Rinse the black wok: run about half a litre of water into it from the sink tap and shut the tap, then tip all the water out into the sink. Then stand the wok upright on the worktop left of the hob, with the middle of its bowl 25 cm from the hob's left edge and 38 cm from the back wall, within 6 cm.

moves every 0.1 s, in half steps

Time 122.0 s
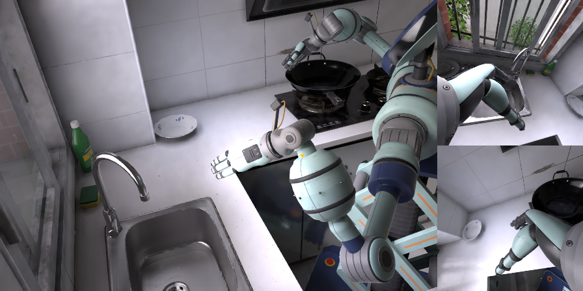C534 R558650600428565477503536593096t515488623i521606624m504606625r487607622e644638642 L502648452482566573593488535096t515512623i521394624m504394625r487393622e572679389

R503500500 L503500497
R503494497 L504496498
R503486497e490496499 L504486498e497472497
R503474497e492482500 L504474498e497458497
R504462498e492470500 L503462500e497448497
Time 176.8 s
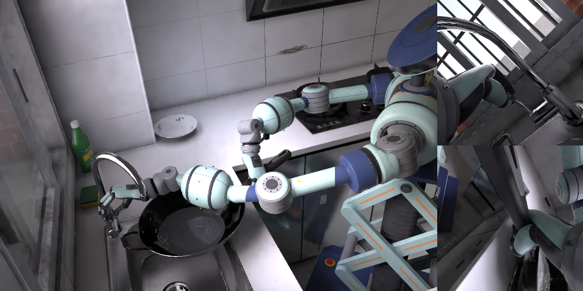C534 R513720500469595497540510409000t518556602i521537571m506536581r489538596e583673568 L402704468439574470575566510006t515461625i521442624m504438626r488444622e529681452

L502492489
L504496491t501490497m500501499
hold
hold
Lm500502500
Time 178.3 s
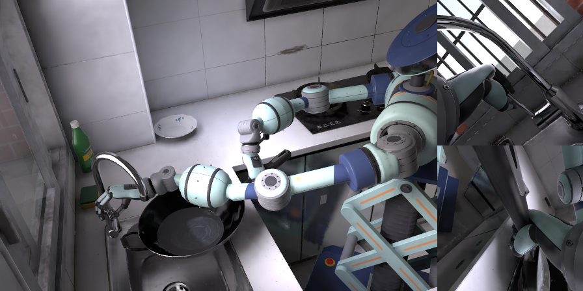C534 R513720500469595497540510409000t518556602i521537571m506536581r489538596e583673568 L400702467439573470575566510019t514472625i521439624m504436625r488441622e529680454

L536462515t502509499i500487501m500490500r500488500
L540458519t501510499i500487501m500489500r500487500
L550460527502500500500i500491500m500492500r500490500
L556464536502502498500i500496500m500496500r500494500
L561470543503504495500t500501500m500499500
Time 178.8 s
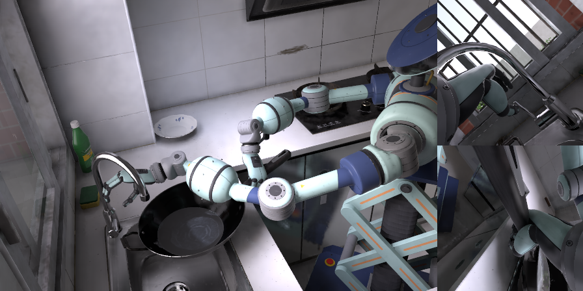C534 R513720500469595497540510409000t518556602i521537571m506536581r489538596e583673568 L410693474439574471575566510045t515483624i521423625m504423625r487424622e531680444

L570474547507504493500i500501500m500501500
L580470545508504490500
L589464540508504490500e501496494
L595458526508504490500e501488485
L596454512508502490500
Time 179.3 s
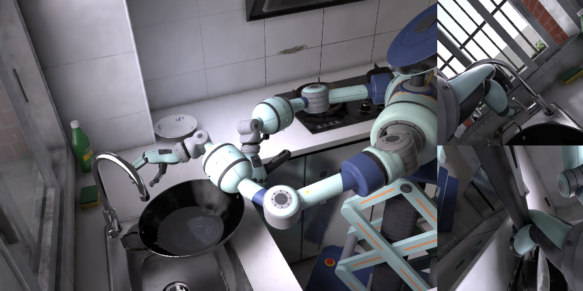C534 R513720500469595497540510409000t518556602i521537571m506536581r489538596e583673568 L431685486444580479580559511044t515483624i521424625m504424625r487423622e533679435

L598454491507500493500
L596458469505500495500
R506480497486500523500 L587464446504498497500
R509474496e499496496 L576468428
R511468496486500521500e500488498 L569472415502496498500
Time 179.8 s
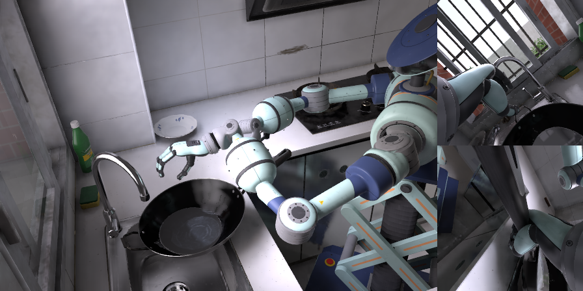C534 R514719500470595497540510409000t518556602i521537571m506536581r489539596e583672569 L454676476446582482582556513044t515483624i521424625m504424625r487423622e540676417

R515462495485500519500e498482500 L562476410504496499500e542478433
R520462496484500522500e500490510 L559478407504496499500e548482433
R522466496482500522500e500498520 L557484407502494500500e550480435
R524464497481500520500e498492521 L554480404e553476437
R526460495483500520500e496494521 L552482402502494500500e558478442
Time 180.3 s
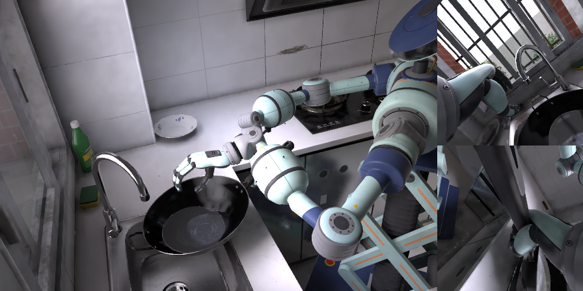C534 R518712499475597496541506409000t518555602i521537571m506536581r489539597e583665569 L469669454447583481581556517044t515483624i521424625m504424625r487423622e559665396

R529456492481500520500e496502519 L553488388502492502500e570482439
R529456492479498518500e494506520 L560494368500490502500e589484436
R531456490479498518500e491504518 L565498343499488504500e614484429
R535460489481498516500e491500516 L572500319499486506500e638470422
R534460487480498514500e489494514 L574492308498486509500e653430417
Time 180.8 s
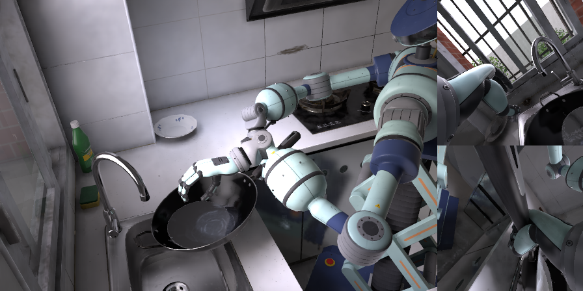C534 R525704497483598492543500410000t518555602i521537571m506536581r489539597e585660571 L474666439449584481581554522044t515483624i521424625m504424625r487423622e571664389

R534462487480498514500e489500514 L573490302496486511500e659402416
R535466489480496514500e486510513 L570490295494484511500e656396421
R531468490480496514500e486514513 L565484292490482512500
R527470491481498516500 L558474297488482511500
R524468489481498516500e486514513 L551462313488484511500
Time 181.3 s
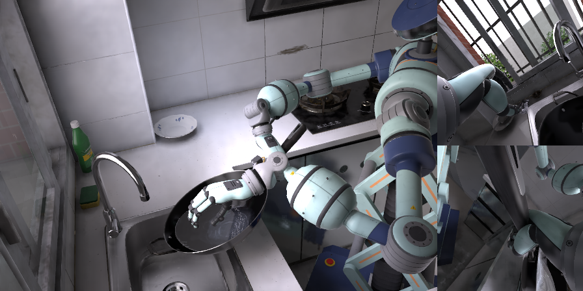C534 R533698494493599487545492411000t518555602i521537571m506536581r489538597e585659572 L480669417448583481578556528044t515483624i521424625m504424625r487423622e592660380

R522470489483498516500e485510505 L542458349489486508500
R525474491483498518500 L527470407493490505500
R521476494481498518500i500500497m500500497e488514513 L510488467
R513478495481498518500
R513482495483500518500r500497495e487514509
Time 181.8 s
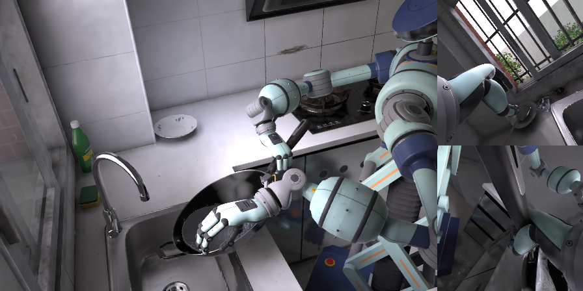C534 R538695492499599485547487413000t518555602i521537572m506536581r490538597e585659571 L485664396446580473574560530044t515483624i521424625m504424625r487423622e605656377

R513482495
R513482495484500522500t499505496
L508494498
hold
R502488500484500523500
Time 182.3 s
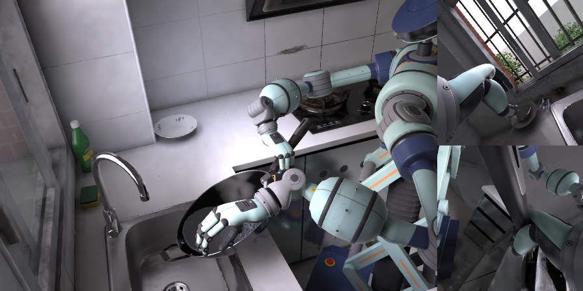C534 R539694491501599484546485413000t518555602i521537572m506535582r489538599e585659572 L485664396446580473574560531044t515483624i521424625m504424625r487423622e605657377

hold
Re486506503
Re486504501
Re486504501
hold
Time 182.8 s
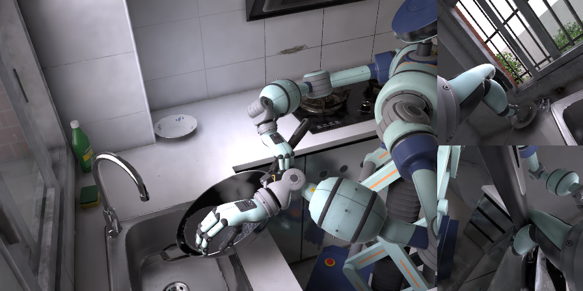C534 R539695491501599483546485413000t518555602i521537572m506535582r489538599e585660572 L485664396446580473574560531044t515483624i521424625m504424625r487423622e605657377

hold
hold
hold
hold
hold
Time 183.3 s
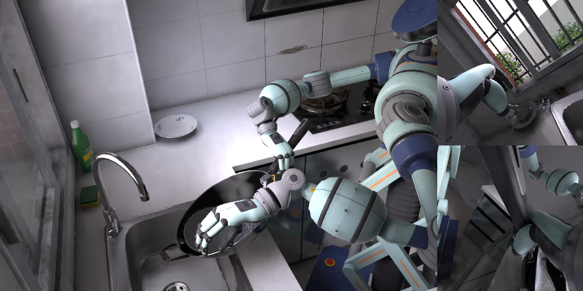C534 R539695491501599483546485413000t518555602i521537572m506535582r489538599e585660572 L485664396446580473574560531044t515483624i521424625m504424625r487423622e605657377

hold
hold
hold
hold
hold
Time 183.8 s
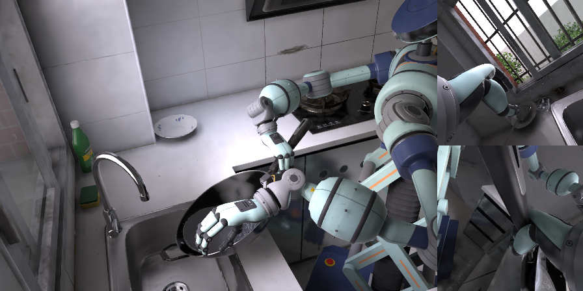C534 R539695491501599483546485413000t518555602i521537572m506535582r489538599e585660572 L485664396446580473574560531044t515483624i521424625m504424625r487423622e605657377

hold
hold
R504484499
R504480499484498522500
R504478499483498520500e495488485
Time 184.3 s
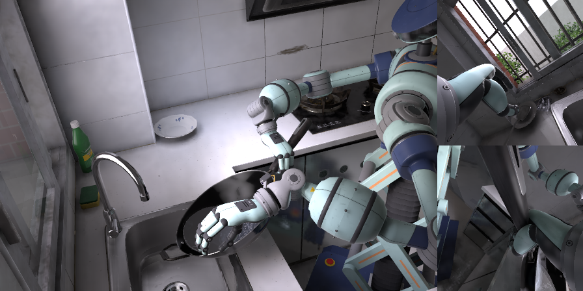C534 R539694491501599483546484413000t518555602i521537572m506535582r489538599e585659572 L485664396446580473574560531044t515483624i521424625m504424625r487423622e605657377

R504476499483498518500e495482483
R504474501483500516500e495482485 Le472494503
R504472501481502516500e494486491 Le470502502
R504476501481502516500e493492493 Le469496496
R507474503481502516500e491496494 Le468494494
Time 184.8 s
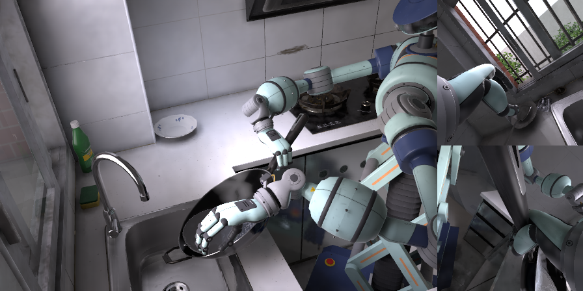C534 R539691491509598481546479414000t518555602i521536572m506535582r489538599e584654568 L485664396446580473574560531044t515483624i521424625m504424625r487423622e605657378

R504468501480500514500e490492492 Le468492494
R504468499480502514500e490490490 Le468492494
R506468499480502514500e492490491 Le468492494
R508470498480504514500e492492491 Le468490494
R507472496480506514500e493494493 Le468490494
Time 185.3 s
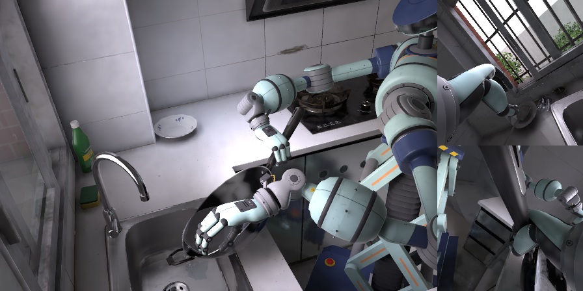C534 R539686490518596478543472414000t519554602i521536572m507535582r489538599e584651565 L485664396446580473574560531044t515483624i521424625m504424625r487423622e605657378

R509474496480506514500e493494495 Le468490494
R509474494480508514500e493494495 Le468490494
R509474492482508514500e493496497 Le468490494
R509476492482508514500e495496495 Le468492494
R509476492482510514500e495500497 Le468492494
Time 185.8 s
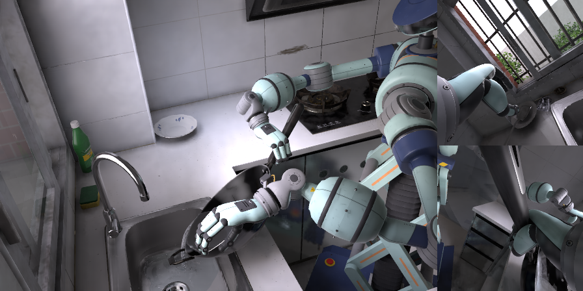C534 R539682487525593474536466414000t519554602i521536572m507535582r490537599e583649565 L485664396446580473574560531044t515483624i521424625m504424625r487423622e605657378

R507476495482510512500e495504495 Le468490494
R505474495482508512500e495504493 Le468490494
R505476495482508514500e496502491 Le468492494
R505474493482510512500m500501498e494502491 Le468492494
R505474493482510512500i500501497e496502491 Le468490494
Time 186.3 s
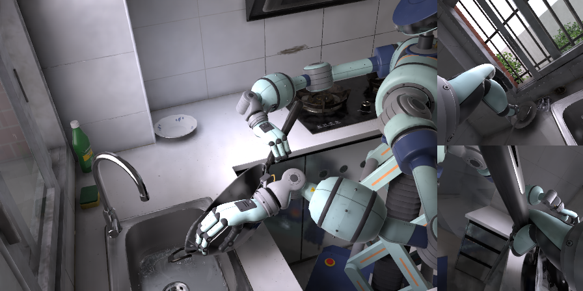C534 R539678485531589467528459413000t519554602i521536572m507535582r490537598e583649565 L485664396446580473574560531044t515483624i521424625m504424625r487423622e605657378

R505476495484508511500r500499497e496502489 Le468490494
R505476495484508511500e495502487 Le468490494
R505478495484508513500e496502489 Le468490494
R505478495486508513500e494500489 Le468490494
R503480495486508513500e493498487 Le468492494
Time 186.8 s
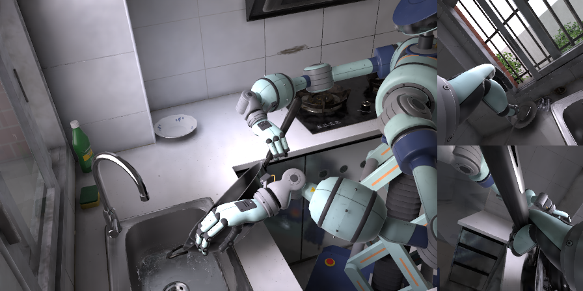C534 R539675482534586461520453414000t519554602i522536572m507534582r490537598e583650564 L485664396446580473574560531044t515483624i521424625m504424625r487423622e605657378

R504480497486508513500e493498487 Le468492494
R506482497488506513500e493498487 Le468490494
R506484499489506514500e493496487 Le468490494
R506486501e493496487 Le468490494
Re493496487 Le468490494
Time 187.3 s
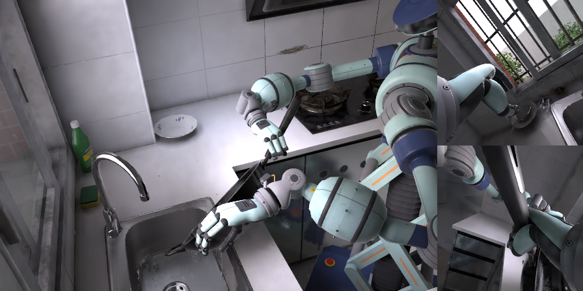C534 R538673481535584458516450415000t519554602i522536572m507534582r490537598e583650565 L485664396446580473574560531044t515483624i521424625m504424625r487423622e605657378

R509488502491502516500e495498485 Le468492494
Re495498485 Le468492494
Re496482480
Rm500501499e496482480
Ri500501497e496482480
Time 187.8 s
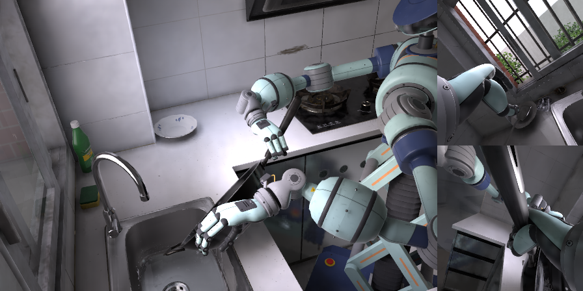C534 R538673481535584458516450415000t519554602i522536572m507534582r490536598e583650565 L485664396446580473574560531044t515483624i521424625m504424625r487423622e605657378

Re496482480
Re496482480
Re496482480
Re496482480
Re496482480
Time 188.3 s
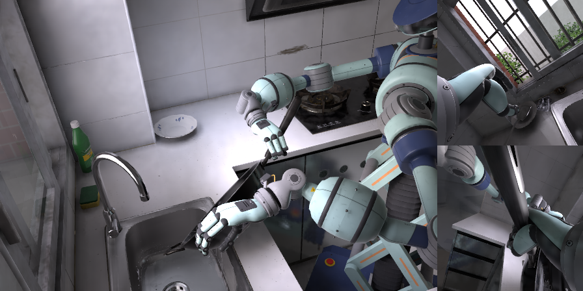C534 R538673481535584458516450415000t519554602i522536572m507534582r490536598e583650565 L485664396446580473574560531044t515483624i521424625m504424625r487423622e605657378

Re496482480
Re496482480
Re496482480
Re496482480
Re496482480
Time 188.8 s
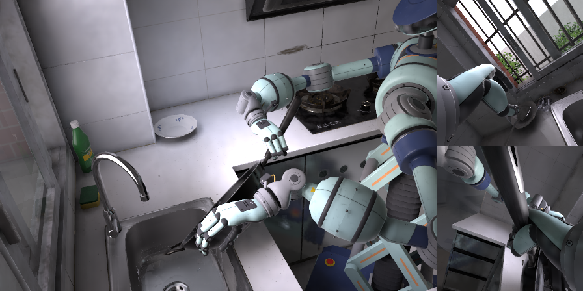C534 R538673481535584458516450415000t519554602i522536572m507534582r490536598e583650565 L485664396446580473574560531044t515483624i521424625m504424625r487423622e605657378

Re496482480
Re496482480
Re496482480
Re496482480
Re496482480
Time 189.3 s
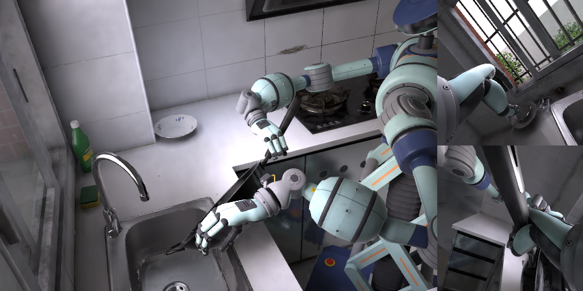C534 R538673481535584458516450415000t519554602i522536572m507534582r490536598e583650565 L485664396446580473574560531044t515483624i521424625m504424625r487423622e605657378

Re496482480
Re496482480
Re496482480
Re496482480
Re496482480
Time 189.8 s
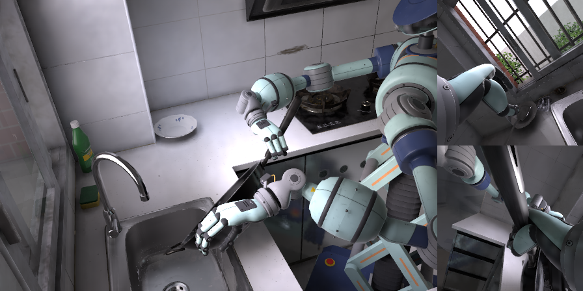C534 R538673481535584458516450415000t519554602i522536572m507534582r490536598e583650565 L485664396446580473574560531044t515483624i521424625m504424625r487423622e605657378

Re496482480
Re496482480
Re496482480
Re496482480
Re496482480
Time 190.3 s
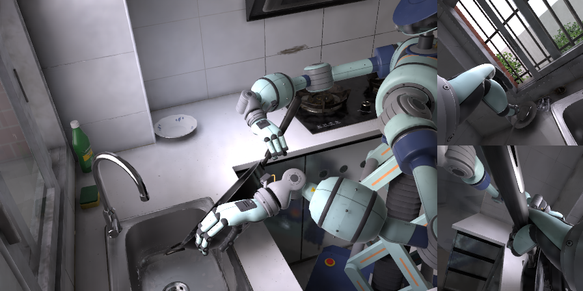C534 R538673481535584458516450415000t519554602i522536572m507534582r490536598e583650565 L485664396446580473574560531044t515483624i521424625m504424625r487423622e605657378

Re496482480
Re496482480
Re496482480
Re496482480
Re496482480
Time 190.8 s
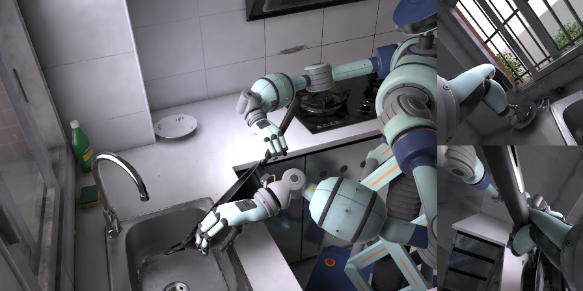C534 R538673481535584458516450415000t519554602i522536572m507534582r490536598e583650565 L485664396446580473574560531044t515483624i521424625m504424625r487423622e605657378

Re496482480
Re496482480
Re496482480
Re496482480
Re496482480
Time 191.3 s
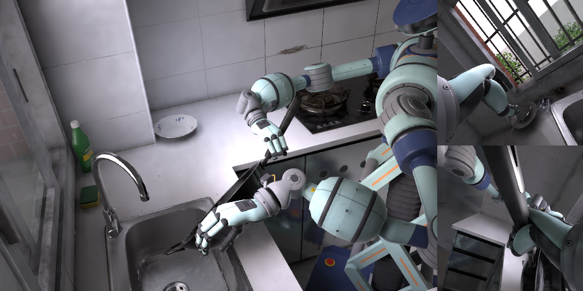C534 R538673481535584458516450415000t519554602i522536572m507534582r490536598e583650565 L485664396446580473574560531044t515483624i521424625m504424625r487423622e605657378

Re496482480
Re496482480
Re496482480
Re496482480
Re496482480
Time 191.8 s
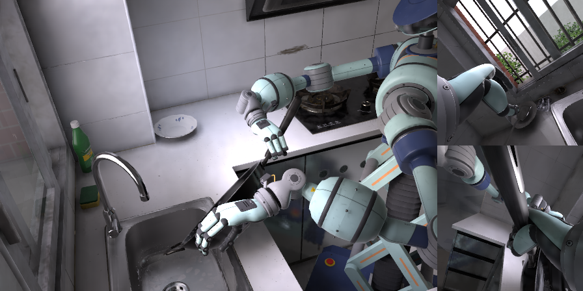C534 R538673481535584458516450415000t519554602i522536572m507534582r490536598e583650565 L485664396446580473574560531044t515483624i521424625m504424625r487423622e605657378

Re496482480
Re496482480
Re496482480
Re496482480
Re496482480
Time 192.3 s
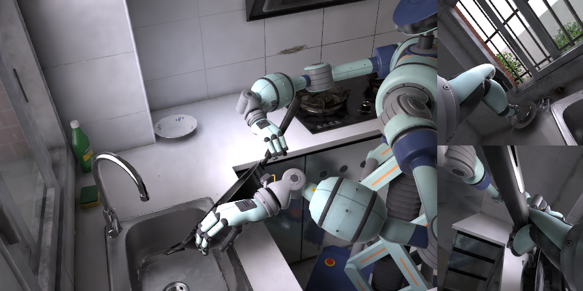C534 R538673481535584458516450415000t519554602i522536572m507534582r490536598e583650565 L485664396446580473574560531044t515483624i521424625m504424625r487423622e605657378

Re496482480
Re496482480
Re496482480
Re496482480
Re496482480
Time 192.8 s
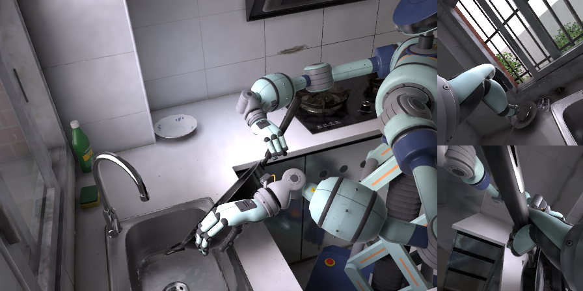C534 R538673481535584458516450415000t519554602i522536572m507534582r490536598e583650565 L485664396446580473574560531044t515483624i521424625m504424625r487423622e605657378

Re496482480
Re496482480
Re496482480
Re496482480
Re496482480
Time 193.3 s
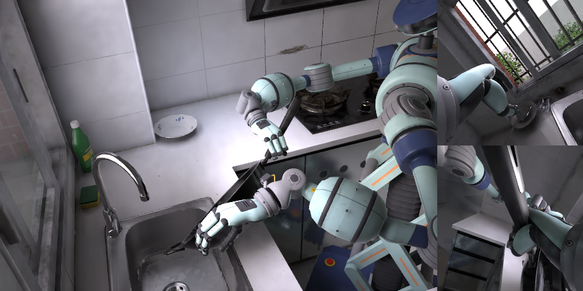C534 R538673481535584458516450415000t519554602i522536572m507534582r490536598e583650565 L485664396446580473574560531044t515483624i521424625m504424625r487423622e605657378

Re496482480
Re496482480
Re496482480
Re496482480
Re496482480
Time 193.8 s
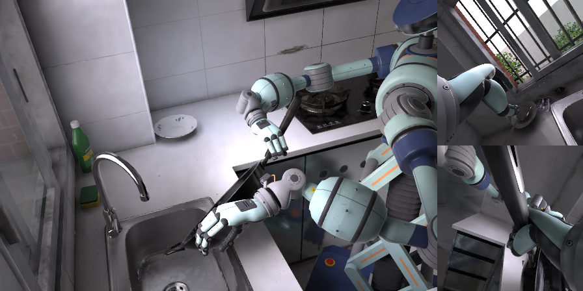C534 R538673481535584458516450415000t519554602i522536572m507534582r490536598e583650565 L485664396446580473574560531044t515483624i521424625m504424625r487423622e605657378

Re496482480
Re496482480
Re496482480
Re496482480
Re496482480
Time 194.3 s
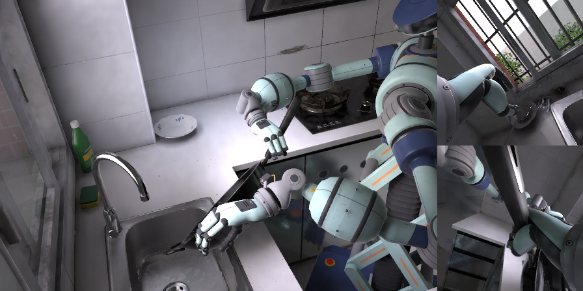C534 R538673481535584458516450415000t519554602i522536572m507534582r490536598e583650565 L485664396446580473574560531044t515483624i521424625m504424625r487423622e605657378

Re496482480
Re496482480
Re496482480
Re496482480
Re496482480
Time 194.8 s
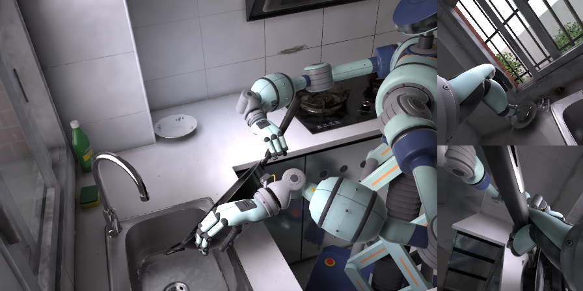C534 R538673481535584458516450415000t519554602i522536572m507534582r490536598e583650565 L485664396446580473574560531044t515483624i521424625m504424625r487423622e605657378

Re496482480
Re496482480
Re496482480
Re496482480
Re496482480
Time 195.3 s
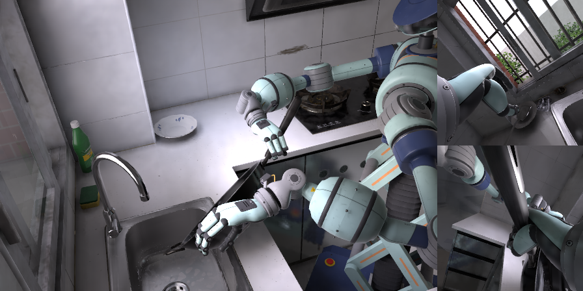C534 R538673481535584458516450415000t519554602i522536572m507534582r490536598e583650565 L485664396446580473574560531044t515483624i521424625m504424625r487423622e605657378

R506486499491504514500e496478480
R505484495489506514500e497474482 Le472490501
R502480491489508514500e497484484
R502486491489510514500e497500484 Le471500498
R500480490489510514500e495496487 Le469498496
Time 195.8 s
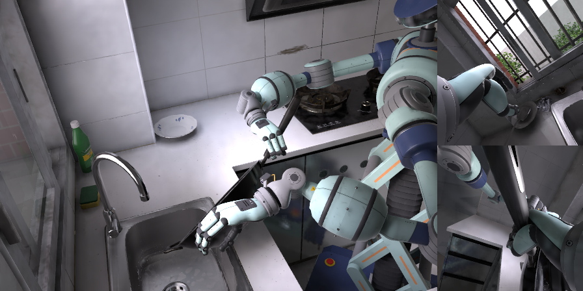C534 R537671479534582454512448416000t520554602i522536572m507533582r490536599e584646564 L485663396446580473574560531044t515483624i521424625m504424625r487423622e606656379

R500484492487510515500e494504489 Le468500492
R500478490486510513500e494502489 Le467492490
R500476490486512513500e494502489 Le468492492
R500476490486512513500e496504491 Le468492492
R500476492486512513500e495504493 Le468490492
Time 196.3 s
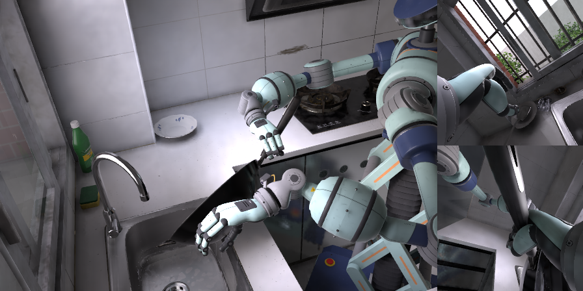C534 R535668475532578446503442418000t520553603i522535572m507533582r490537598e584647565 L485664396446580473574560531044t515483624i521424625m504424625r487423622e606657379

R500478492486512513500m500501499e495506495 Le468492492
R501474494486512511500i500501498e495506497
R500476498488512511500t497506496e497506496 Le470490494
R500476500488510513500r500500498e495504495
R498486502488508513500r500500499e494512491 Le468504494
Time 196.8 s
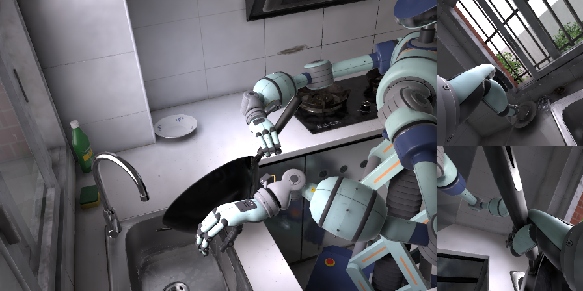C534 R532665473530572437493436423000t520552603i523535573m508532583r490537596e584649567 L485665396447580473574560531044t515483624i521424625m504424625r487423622e606657379

R498472500490508510500e492498489
R497488505494508509500i499501497e494506489 L506502499502500500500e468502494
R499476504494506509500e491494487 L504490501e466496492
R499490506494506511500t498504498e491504487 Le468502494
R499482504494504511500e495496485
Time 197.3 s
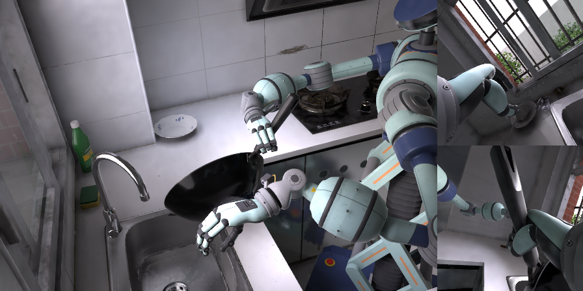C534 R530662473529567431487431428000t520552603i523534575m507534584r490537596e584650569 L485664396446580473574560531044t515483624i521424625m504424625r487423622e606658379

R503486504e494496481 Le471488496
Rt498505497i500501497m500499498e493496483
R509498502500502510500e493502483 Le469502496
Re493490483
Re492500481 Le469498496
